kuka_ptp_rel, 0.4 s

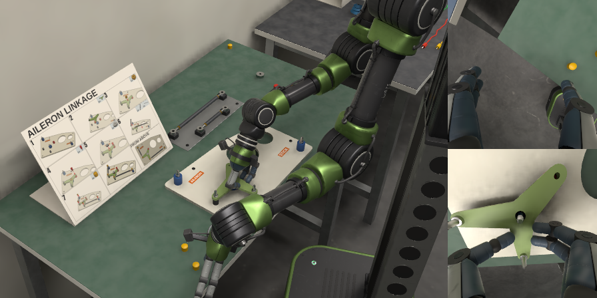R joints -47 11 71 19 -46 148, 411 164 34, 0 -1 -100, -36 -93 1, 24, tips 0 -19 127, 12 23 131, -12 20 131. L joints 53 10 85 30 -104 44, 413 564 108, 23 24 -94, 16 -97 -20, 126, tips 0 75 145, 12 -74 147, -12 -74 147. Torso joints 845. Base. Camera 196 1390 1270, 16 -73 -66, -97 -24 2

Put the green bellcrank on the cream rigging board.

R: PTP_REL {A1 5.06, A2 -8.17, A3 14.99, A4 12.92, A5 -6.91, A6 -23.14}
R: GRIP(41.6)
R: SET_thumb({thumb_x 0.0, thumb_y -16.5, thumb_z 3.9})
R: SET_index({index_x 0.0, index_y 13.5, index_z 1.2})
R: SET_middle({middle_x 0.0, middle_y 15.5, middle_z 1.1})
L: PTP_REL {A1 -0.03, A2 -0.13, A3 0.26, A4 0.00, A5 -0.06, A6 0.07}
